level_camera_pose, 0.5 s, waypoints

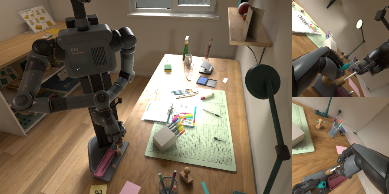R -181 733 650, 0 100 0, 41 0 -91, 11, tips 17 33 123, 25 62 124, 6 60 125, -13 40 67. L -190 778 722, 21 0 -98, -98 1 -21, 7, tips 17 -34 123, 25 -58 124, 6 -58 124, -14 -43 56. Base. Camera 863, -3 59 81, 100 5 0
R455683412500600500541500409011t500500500i500500500m500500500r500500500 L453695431521500402402501479007t500500500i500500500m500500500r500500500 B500500500

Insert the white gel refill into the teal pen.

R455683412500600500541499409000t500507500i500492500m500492500 L452695431521501402402501479000t504475490i499510496m500517491
